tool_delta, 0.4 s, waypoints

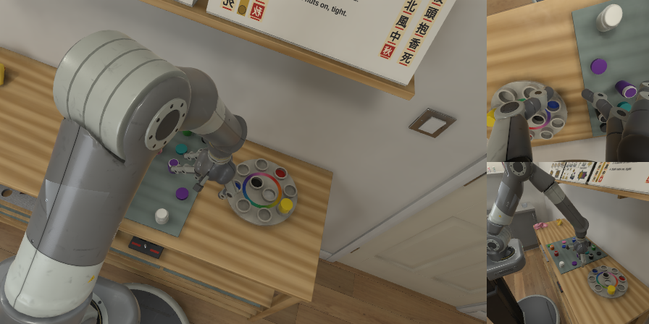R 58 815 437, -1 100 1, -84 -1 55, 52, tips 0 -39 176, 30 124 157, 0 36 178, -30 125 157. Base. Camera 926, 16 82 54, 98 -19 0

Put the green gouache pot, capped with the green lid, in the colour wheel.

R576629500500501515501t500500500i500500500m500500500r500500500 B500500500
